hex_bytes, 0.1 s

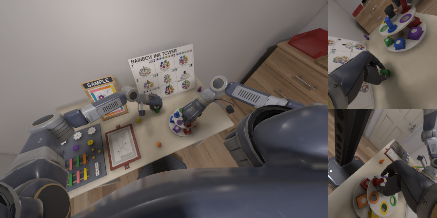R 133 538 228, -5 100 -4, -83 -7 -56, 18, tips 15 23 125, 15 70 126, 7 43 72, -10 40 63, -21 38 57. L -43 619 353, 5 100 2, -94 5 -34, 3, tips 15 -32 124, 16 -57 126, 7 -43 71, -10 -40 63, -21 -39 57. Base. Head -15 60. Camera 661, 0 87 50, 100 0 0

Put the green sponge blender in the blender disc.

7ED7EE78E81381181ECF38008008008008008007F380880B8017F68128008008007FF7FA7E6800800800FFF8008008008008008008008008008008008007F980D7FA800800800800800
